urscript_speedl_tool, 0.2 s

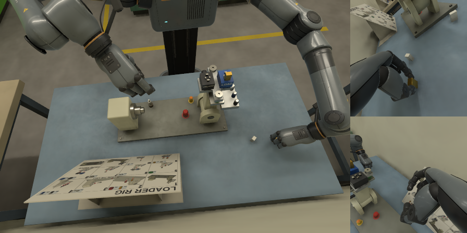R -105 405 277, 34 93 16, 43 0 -90, 17, tips 17 23 107, 26 69 109, 6 44 75, -13 40 66. L 390 724 194, -4 100 0, 98 4 18, 4, tips 16 -30 123, 24 -58 124, 6 -44 66, -13 -42 58. Base. Camera 752, -5 92 40, 100 5 0

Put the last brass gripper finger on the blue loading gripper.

speedl(in_tool([0.000, 0.000, 0.000, 0.00, 0.00, 0.00]), a=5) # right
rq_move(211) # right
set_thumb([0.000, 0.000, 0.000]) # right
set_index([0.000, 0.000, 0.000]) # right
set_middle([0.000, 0.000, 0.000]) # right
set_ring([0.000, 0.000, 0.000]) # right
speedl(in_tool([0.002, -0.002, -0.031, 0.00, 0.00, 0.00]), a=5) # left
rq_move(255) # left
set_thumb([0.005, -0.007, 0.002]) # left
set_index([0.000, 0.000, 0.000]) # left
set_middle([0.000, 0.000, -0.006]) # left
set_ring([-0.001, -0.004, -0.008]) # left
set_base([0.000, 0.000, 0.00])
